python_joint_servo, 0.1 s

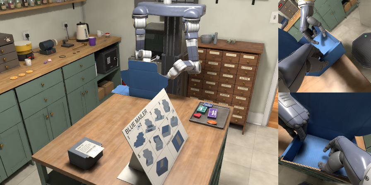R joints -31 -7 -8 112 -10 -65 48, 363 28 936, -3 37 -93, 100 -1 -4, 22, tips 15 21 124, 15 73 125, 7 44 74, -10 41 66, -21 40 60. L joints 40 19 -40 92 51 -106 -83, 392 150 936, 0 0 -100, 9 100 0, 0, tips 18 -50 123, 15 -67 124, 7 -45 63, -10 -43 56, -22 -42 51. Torso joints 707. Base. Camera 1812 741 1685, -78 -44 -45, -48 88 -2
right.servo_j([-0.548, -0.126, -0.139, 1.950, -0.166, -1.137, 0.838])
right.gripper.move(0.022)
right.move_thumb(0.015, 0.021, 0.124)
right.move_index(0.015, 0.073, 0.125)
right.move_middle(0.007, 0.044, 0.074)
right.move_ring(-0.010, 0.041, 0.066)
right.move_little(-0.021, 0.040, 0.060)
left.servo_j([0.704, 0.332, -0.695, 1.610, 0.892, -1.842, -1.441])
left.gripper.move(0.000)
left.move_thumb(0.018, -0.050, 0.123)
left.move_index(0.015, -0.067, 0.124)
left.move_middle(0.007, -0.045, 0.063)
left.move_ring(-0.010, -0.043, 0.056)
left.move_little(-0.022, -0.042, 0.051)
torso.move(0.707)
base.move(0.000, 0.000, 0.000)

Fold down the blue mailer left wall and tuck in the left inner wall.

right.servo_j([-0.579, -0.145, -0.202, 1.962, -0.303, -1.171, 1.032])
right.gripper.move(0.023)
right.move_thumb(0.015, 0.020, 0.125)
right.move_little(-0.021, 0.040, 0.059)
left.servo_j([0.680, 0.376, -0.707, 1.562, 0.925, -1.868, -1.500])
left.move_thumb(0.025, -0.085, 0.100)
left.move_index(0.021, -0.035, 0.109)
left.move_ring(-0.010, -0.043, 0.057)
